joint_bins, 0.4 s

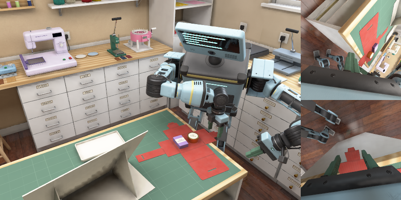R joints 130 3 -93 106 -82 85 -33, 368 66 17, -1 0 -100, 71 71 -1, 65. L joints 97 59 -57 99 115 -76 -145, 523 230 47, 0 -70 -71, 0 -71 70, 0. Torso joints 328. Base. Camera 1406 101 798, -80 -30 -51, -35 94 -1

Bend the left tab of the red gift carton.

123 128 124 126 123 124 126 129 128 128 128 128 128 128 128 0 128 128 128 128
